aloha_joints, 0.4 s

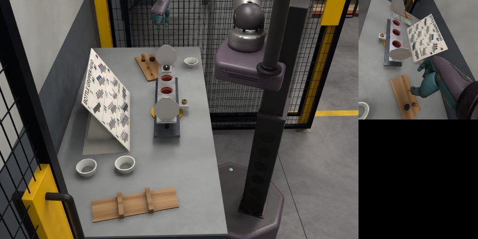R joints 69 73 65 72 -26 74 -97, 516 -229 273, 0 0 -100, 16 99 0, 34, tips 15 13 124, 15 80 125, 6 44 74, -10 40 66, -21 39 60. Torso joints 864. Base. Camera -146 1282 1033, 27 -72 -63, -93 -36 0
[1.209, 1.270, 1.134, 1.254, -0.456, 1.295, -1.694, 0.35, 0.015, 0.013, 0.124, 0.015, 0.080, 0.125, 0.006, 0.044, 0.074, -0.010, 0.040, 0.066, -0.021, 0.039, 0.060, 0.864, 0.000, 0.000, 0.000]

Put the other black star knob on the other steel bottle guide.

[1.250, 1.272, 1.073, 1.303, -0.425, 1.036, -1.486, 0.35, 0.015, 0.013, 0.124, 0.015, 0.080, 0.125, 0.006, 0.043, 0.074, -0.010, 0.040, 0.065, -0.021, 0.039, 0.060, 0.864, 0.000, 0.000, 0.000]
